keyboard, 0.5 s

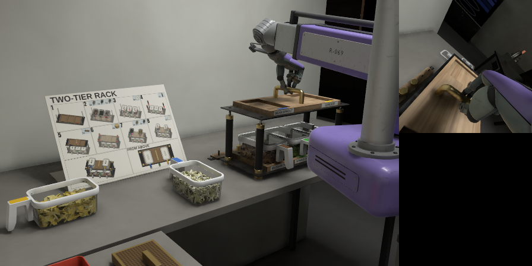R 310 217 1339, 5 100 -3, 86 -3 51, 5, tips 12 37 121, 23 58 122, 7 57 124, -8 29 64, -17 31 56. Base. Camera 1274, 0 27 96, 100 0 0

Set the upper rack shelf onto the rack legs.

> a1 f4 x5
